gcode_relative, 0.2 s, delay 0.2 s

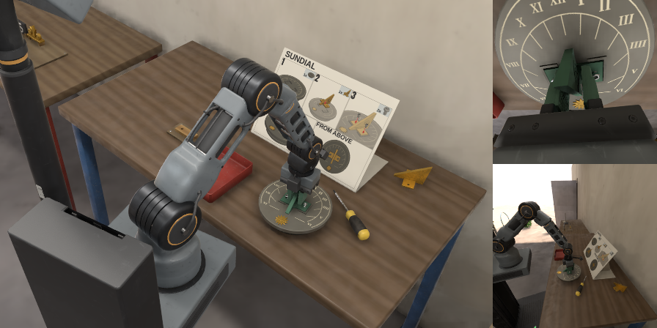R 485 -133 907, 0 0 -100, -7 -100 0, 21. Base. Camera -531 -476 1982, 66 33 -67, 47 -88 3

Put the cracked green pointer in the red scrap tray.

G91 G1 X0.0 Y0.0 Z0.0 A0.0 B0.0 C0.0 S6.5
